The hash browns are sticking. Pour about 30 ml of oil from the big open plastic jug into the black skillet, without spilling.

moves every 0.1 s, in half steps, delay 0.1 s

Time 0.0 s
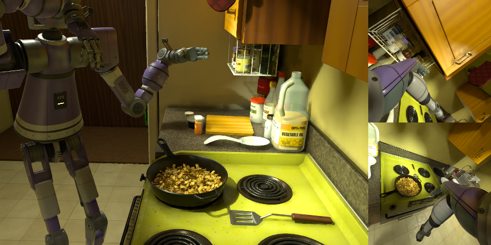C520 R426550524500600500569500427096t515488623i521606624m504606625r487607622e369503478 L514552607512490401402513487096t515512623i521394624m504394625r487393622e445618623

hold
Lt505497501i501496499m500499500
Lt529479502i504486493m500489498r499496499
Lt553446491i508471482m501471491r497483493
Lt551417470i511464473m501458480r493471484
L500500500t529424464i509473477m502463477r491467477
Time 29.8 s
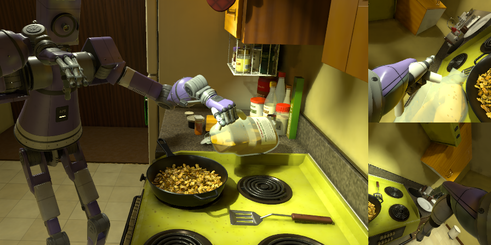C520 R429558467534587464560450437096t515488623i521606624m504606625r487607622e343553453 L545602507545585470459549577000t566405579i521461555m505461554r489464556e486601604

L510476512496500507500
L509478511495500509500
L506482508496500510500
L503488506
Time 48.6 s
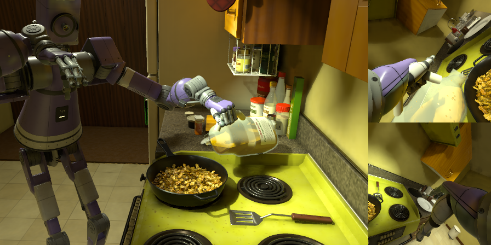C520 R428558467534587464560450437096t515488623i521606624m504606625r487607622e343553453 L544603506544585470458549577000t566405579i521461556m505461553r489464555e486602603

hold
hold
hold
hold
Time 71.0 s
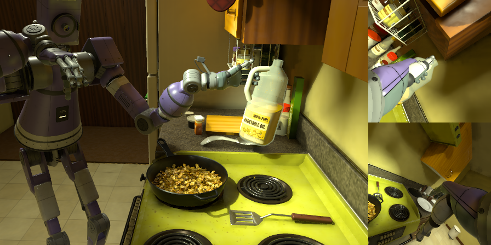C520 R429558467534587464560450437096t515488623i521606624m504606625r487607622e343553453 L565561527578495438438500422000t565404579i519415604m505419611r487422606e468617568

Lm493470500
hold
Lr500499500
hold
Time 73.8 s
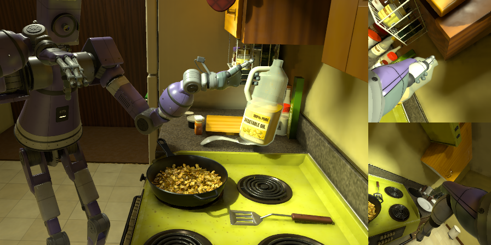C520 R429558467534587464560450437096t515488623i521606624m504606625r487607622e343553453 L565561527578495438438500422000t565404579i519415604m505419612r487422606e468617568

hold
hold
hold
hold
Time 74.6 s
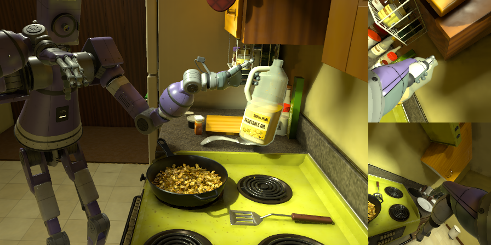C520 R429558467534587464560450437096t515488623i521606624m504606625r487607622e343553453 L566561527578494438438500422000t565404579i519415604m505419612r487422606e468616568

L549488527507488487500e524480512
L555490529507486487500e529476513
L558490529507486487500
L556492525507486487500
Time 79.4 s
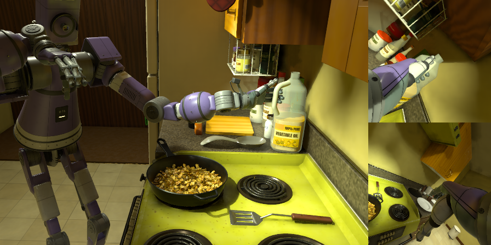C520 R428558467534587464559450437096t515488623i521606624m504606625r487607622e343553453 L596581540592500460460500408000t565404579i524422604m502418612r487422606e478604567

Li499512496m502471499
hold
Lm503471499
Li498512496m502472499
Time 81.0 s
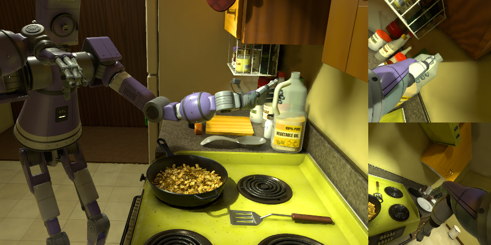C520 R428558467534587464559450437096t515488623i521606624m504606625r487607622e343553453 L596582540592500460460500408000t565404579i523420604m504416612r487421605e478604567

Li499509497r499502500
Lm506476499
hold
Lm504477499
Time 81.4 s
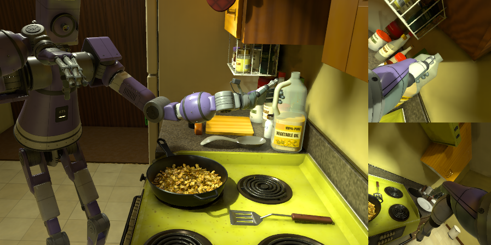C520 R428558467534587464559450437096t515488623i521606624m504606625r487607622e343553453 L596582540592500460460500408000t565404579i523420604m506415611r487421606e478604567

Lm504477500
Lm504478500r500503500
Li499509498
Lm503478500
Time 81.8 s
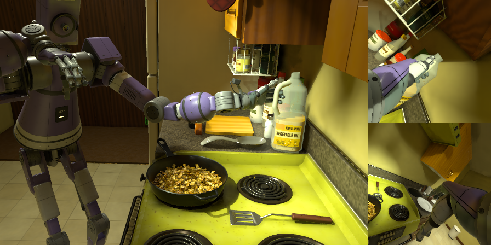C520 R428558467534587464559450437096t515488623i521606624m504606625r487607622e343553453 L596582540592500460460500408000t565404579i523420604m507415611r486421606e478604567

Lm503479500
Lm502479500
Lm502479501
Li500509497m501479501r501502500
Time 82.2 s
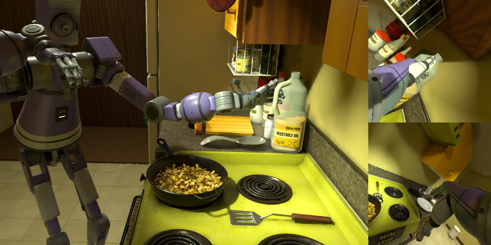C520 R428558467534587464559450437096t515488623i521606624m504606625r487607622e343553453 L596582540592500460460501408000t565404579i523420605m507415611r486421606e478604567

Lm501480501
hold
Lm500480501r500503500
Li499508497
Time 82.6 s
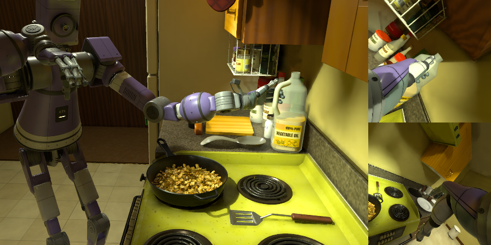C520 R428558467534587464559450437096t515488623i521606624m504606625r487607622e343553453 L596582540592500460460501408000t565404579i523420605m507416611r487421606e478604567

Lm499481501
hold
Lm499481501r500502499
Li500508497m498482501
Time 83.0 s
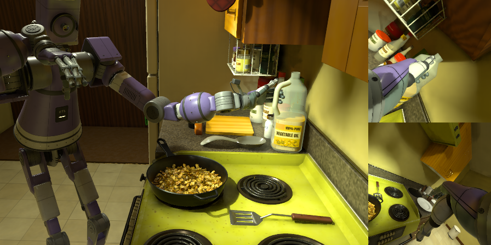C520 R428558467534587464559450437096t515488623i521606624m504606625r487607622e343553453 L596582540592500460460501408000t565404579i522420605m506416611r487422606e478604567

hold
Lm497482502
Li501508497
hold
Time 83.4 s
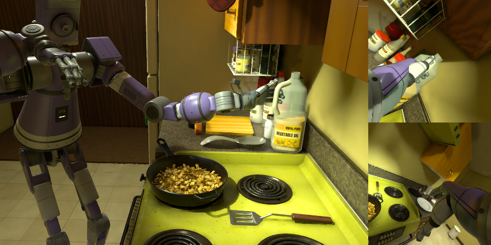C520 R428558467534587464559450437096t515488623i521606624m504606625r487607622e343553453 L596581540592500460460501408000t565404579i522420605m506416611r486422606e478604567

Lm497483502r501502499
Lm496483501
hold
Lr501502500
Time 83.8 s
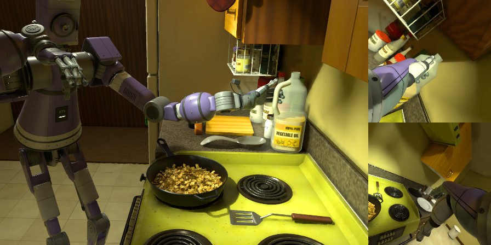C520 R428558467534587464559450437096t515488623i521606624m504606625r487607622e343553453 L596581540592500460460501408000t565404579i523420605m506416612r487422605e478604567

Lm495483502
Lm495484502
Li501507497
Lr500501500
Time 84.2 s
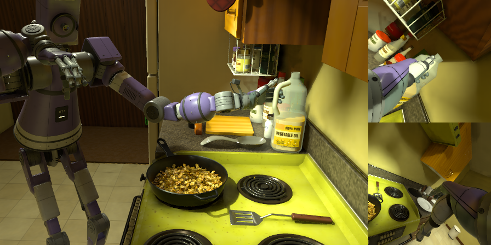C520 R428558467534587464559450437096t515488623i521606624m504606625r487607622e343553453 L596581540592500460460501408000t565404579i523420605m506416612r487422606e478604567

Lm494484502
hold
hold
hold
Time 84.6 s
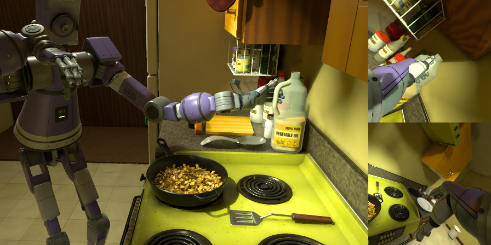C520 R428558467534587464559450437096t515488623i521606624m504606625r487607622e343553453 L596581540592500460460501408000t565404579i523420605m505417612r487422606e478604567

Li502507498m495484501
hold
hold
hold
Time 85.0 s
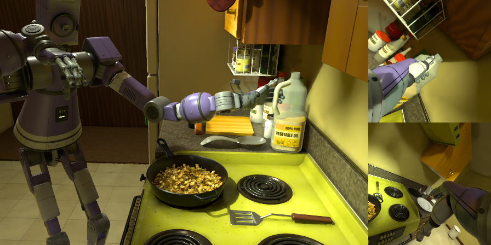C520 R428558467534587464559450437096t515488623i521606624m504606625r487607622e343553453 L596582540592500460460501408000t565404579i523420605m504417612r487422606e478604567

Lm496484501
Li501506498
Lr500501499
Lm497483501
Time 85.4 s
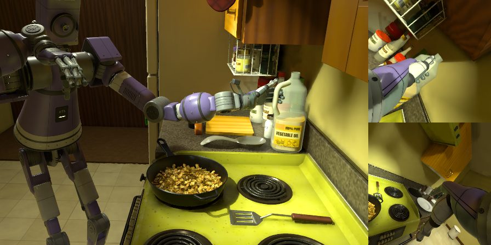C520 R428558467534587464559450437096t515488623i521606624m504606625r487607622e343553453 L596582540592500460460501408000t565404579i523420605m504417612r487422606e478604567

hold
hold
hold
Lm498483500r500501500
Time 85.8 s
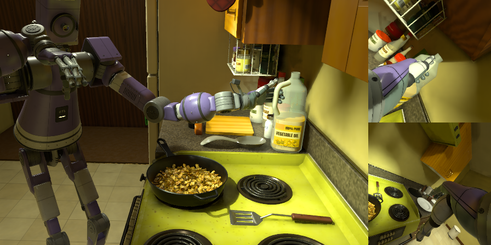C520 R428558467534587464559450437096t515488623i521606624m504606625r487607622e343553453 L596582540592500460460501408000t565404579i523419605m504417612r487422605e478604567

hold
hold
hold
hold
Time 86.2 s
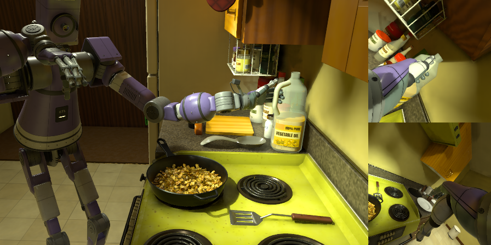C520 R428558467534587464559450437096t515488623i521606624m504606625r487607622e343553453 L596582540592500460460501408000t565404579i523419605m504417611r487422605e478604567

hold
L503514500500496503500m498483501
L501516496500492503500r500501501
L500520494500488503500
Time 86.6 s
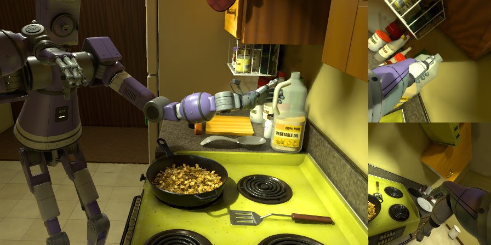C520 R428558467534587464559450437096t515488623i521606624m504606625r487607622e343553453 L596582540592500462462501408000t565404579i523419604m505417611r487421605e479602566

L498522493500484503500m498483501
L500524494499482504500r500503500
L500524497499482504500r500503499
L501524501499482504500i499507499m498484500
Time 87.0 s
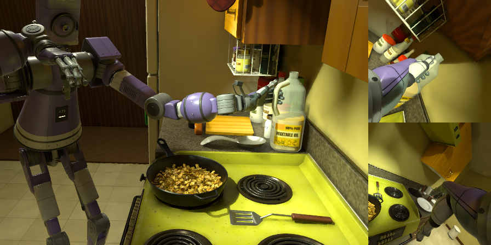C520 R428558467534587464559450437096t515488623i521606624m504606625r487607622e343553453 L596582539595501470470501405000t565404579i524419604m505416612r487420607e480598563

L503524506499480501500r499503499
L502522513499480501500m497484500r499503499
L499522516497484503500r499503499e502470483
L496522519
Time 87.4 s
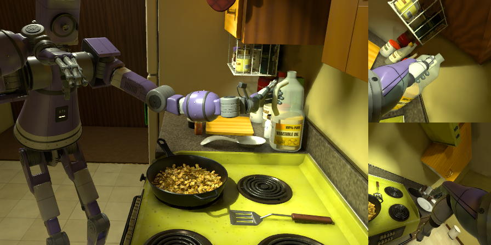C520 R428558467534587464559450437096t515488623i521606624m504606625r487607622e343553453 L597583541598501482482502402000t565404579i525419605m505417611r487421606e482588559

L494522521496494502500i498507499
L491524524
L491522524
L491524524497498503500m498481502
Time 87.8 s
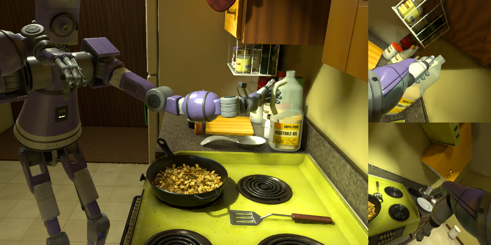C520 R428558467534587464559450437096t515488623i521606624m504606625r487607622e343553453 L596582543599501484484502401000t565404579i524420605m505419611r487422606e481591559

L489524523m498480502
L489524523497500503500i498506498
L492522520m498479502
Lr500500499
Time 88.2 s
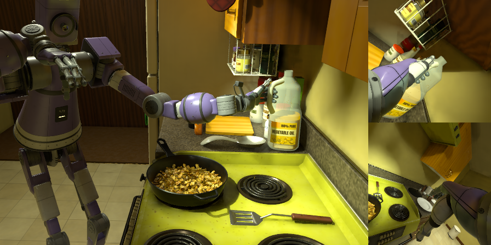C520 R428558467534587464559450437096t515488623i521606624m504606625r487607622e343553453 L594582546599501484484502401000t565404579i524420605m505419610r487423606e478598561

L500524511m498478502
Lm498477502
Li498505499
L503524508
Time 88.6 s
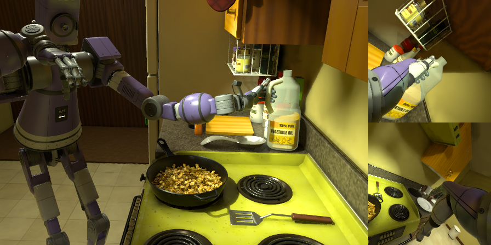C520 R428558467534587464559450437096t515488623i521606624m504606625r487607622e343553453 L593582546599501484483502401000t565404579i524420605m504419611r487422605e477600561

Lm499476502
Lr499500500
Lm499476501r499500500
Lm499476501r500501500
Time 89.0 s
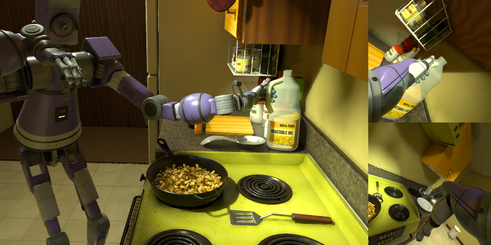C520 R428558467534587464559450437096t515488623i521606624m504606625r487607622e343553453 L593582546599501484484502401000t565404579i523419605m505418612r486422606e477600561

Li498507498m499475501r501500500
hold
hold
Lm499475500
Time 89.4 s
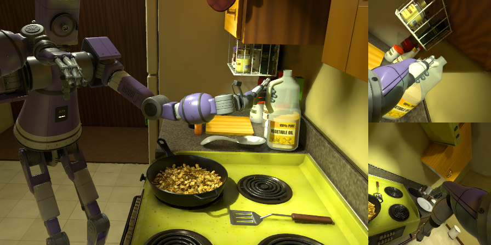C520 R428558467534587464559450437096t515488623i521606624m504606625r487607622e343553453 L593582546599502484484502401000t565404579i523419605m505418612r487421606e477600561

Lr500501499
hold
hold
Li498508498m499474500r500502500
